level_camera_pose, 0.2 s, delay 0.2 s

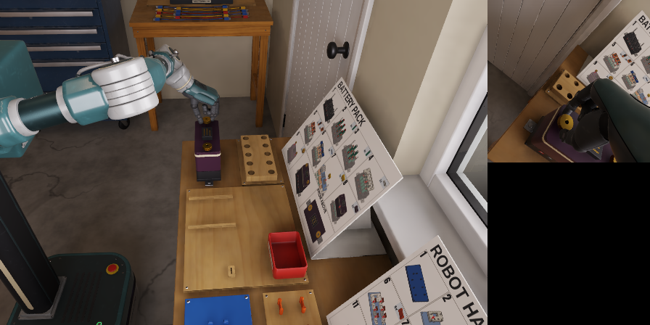R -99 638 941, 0 100 0, 98 0 20, 9, tips 10 31 125, 18 64 126, 7 45 70, -10 42 62, -22 41 56. Camera 758, 2 65 76, 100 -2 0
R475660485500600500598500520009t500500500i500500500m500500500r500500500l500500500

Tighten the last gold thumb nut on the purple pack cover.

R475660485500600500598500520013t506496500i496504500l500500499
